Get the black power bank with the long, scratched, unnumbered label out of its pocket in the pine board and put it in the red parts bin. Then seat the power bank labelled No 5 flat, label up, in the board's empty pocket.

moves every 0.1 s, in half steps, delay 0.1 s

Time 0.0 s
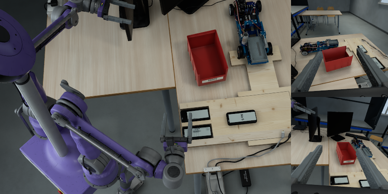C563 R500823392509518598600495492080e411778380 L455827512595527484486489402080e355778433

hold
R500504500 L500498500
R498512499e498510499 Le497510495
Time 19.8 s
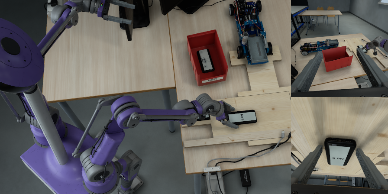C563 R563922425557582505493499600080e454810389 L455827512595527484486489402080e353794429

hold
hold
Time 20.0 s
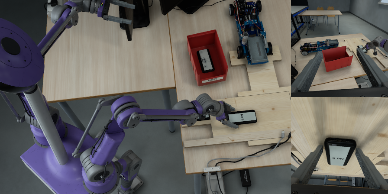C563 R563922425557582505493499600066e454810389 L455827512595527484486489402080e353794429

hold
hold
R500496500
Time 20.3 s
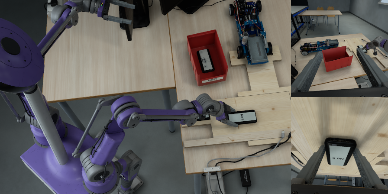C563 R563922425557582505493499600066e454810389 L455827512595527484486489402080e353794429

R500482500
R500466500
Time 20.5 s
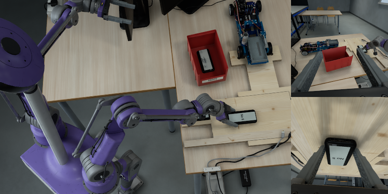C563 R563920425556582505493499600066e454809389 L455827512595527484486489402080e353794429

R500454500
R500452500
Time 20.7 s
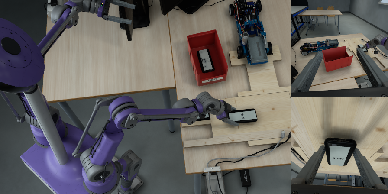C563 R563916425556583505493499600066e451808388 L455827512595527484486489402080e353794429

R501468498
hold
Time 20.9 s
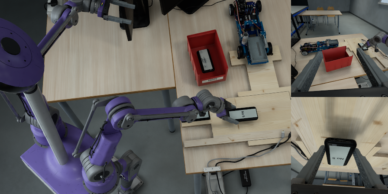C563 R563912424556583505493499600066e449806387 L455827512595527484486489402080e353794429

R500498500
hold
R496498501
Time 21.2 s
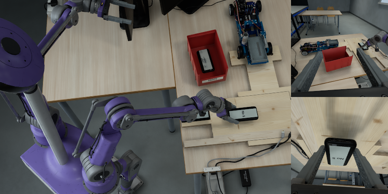C563 R563912424556582505493499600066e449806387 L455827512595527484486489402080e353794429

R482500496
R465502491
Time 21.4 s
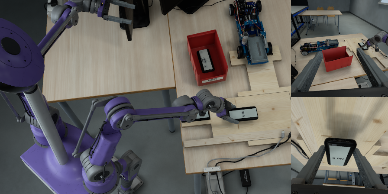C563 R562912424556582505493499600066e448806386 L455827512595527484486489402080e353794429

R440502485
R416502479
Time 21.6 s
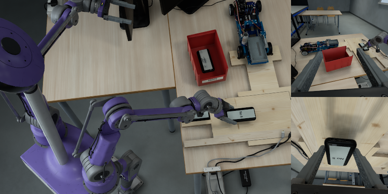C563 R558912423557582505493499600066e445803385 L455827512595527484486489402080e353794429

R402504477
R397504475
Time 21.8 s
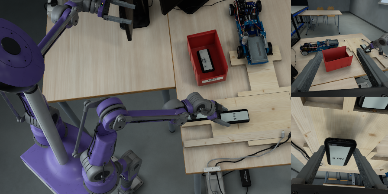C563 R548913421557582505493499600066e438800383 L455827512595527484486489402080e353794429

R395504474
R395506474
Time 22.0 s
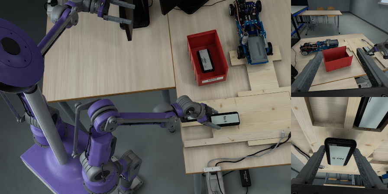C563 R536913418557582505493499600066e431797379 L455827512595527484486489402080e353794429

R397506475
R399506476
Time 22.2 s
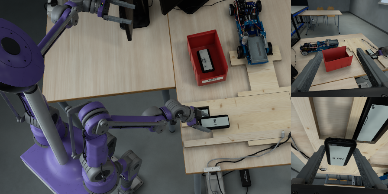C563 R525914415557582505493499600066e424795376 L455827512595527484486489402080e353794429

R401504474
R411504477
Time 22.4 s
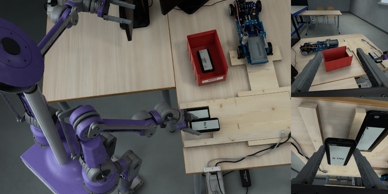C563 R514914412557582505493499600066e417794371 L455827512595527484486489402080e353794429

R432504484
R457502490
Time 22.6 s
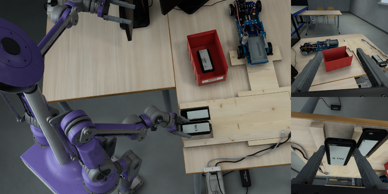C563 R505915409557582505493499600066e412793367 L455827512595527484486489402080e353794429

R480500496
R494500498
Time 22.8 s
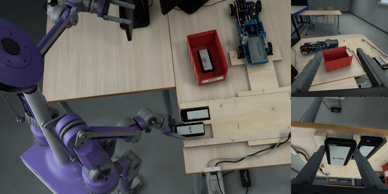C563 R501915409557582505493499600066e410793366 L455827512595527484486489402080e353794429

hold
hold
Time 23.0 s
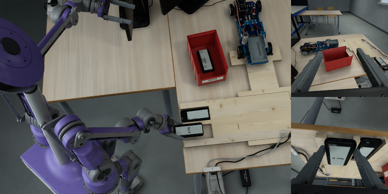C563 R501915408556582505493499600066e411793366 L455827512595527484486489402080e353794429

R492508499
R484520499
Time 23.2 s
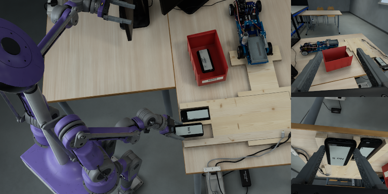C563 R500916408556582505493499600066e411793366 L455827512595527484486489402080e353794429

R485526499
R491526501
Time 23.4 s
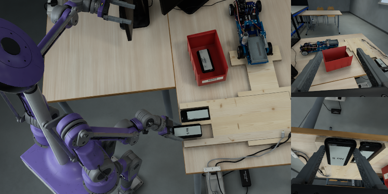C563 R498919408557582505493499600066e414793368 L455827512595527484486489402080e353794429

R496526501
R498526499
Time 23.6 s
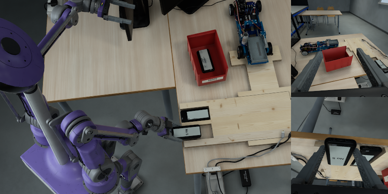C563 R498922408557582505493499600066e418794371 L455827512595527484486489402080e353794429

R500522500
R500516500
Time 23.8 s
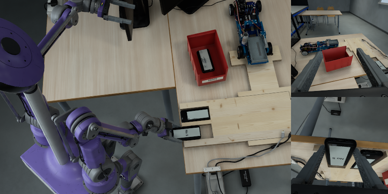C563 R498925408557582505493499600066e421795374 L455827512595527484486489402080e353794429

R500510500
R500506500498498499514
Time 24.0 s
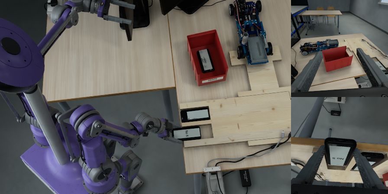C563 R498926408557582505493499600066e423795376 L455827512595527484486489402080e353794429

R500504500
R500502500500500500500
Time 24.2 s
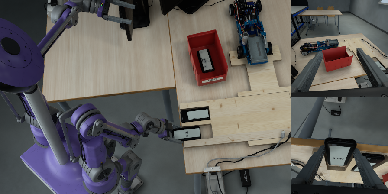C563 R498926408557582505492500600073e424795376 L455827512595527484486489402080e353794429

hold
hold
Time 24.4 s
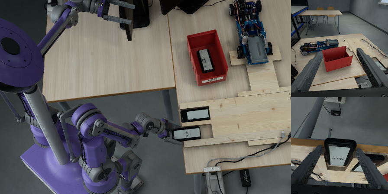C563 R498927408557582505492500600080e424795376 L455827512595527484486489402080e353794429

hold
R485500499
R469500498
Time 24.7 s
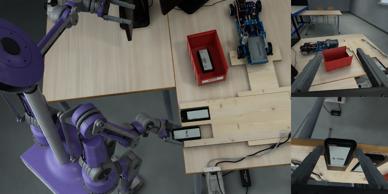C563 R498926408557582505492500600080e424795376 L455827512595527484486489402080e353794429

R453500497
R442502496
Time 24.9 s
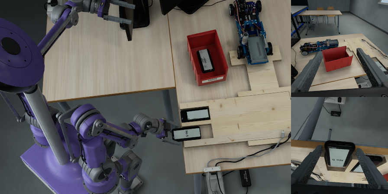C563 R493926408557582505492500600080e422795375 L455827512595527484486489402080e353794429

R451502497
R465502497500500500460
